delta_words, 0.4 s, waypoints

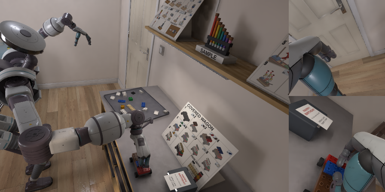R 76 802 597, 1 100 -3, 31 -3 -95, 6, tips 24 39 134, 26 76 135, 9 55 83. L -548 537 1705, 0 100 0, -78 0 -62, 119, tips 21 14 152, 30 -130 154, 6 -130 154. Camera 866, 6 53 84, 99 -11 0

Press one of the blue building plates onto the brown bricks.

R right 1 down 3 close 6t501503499i500497499m500500500 L right 0
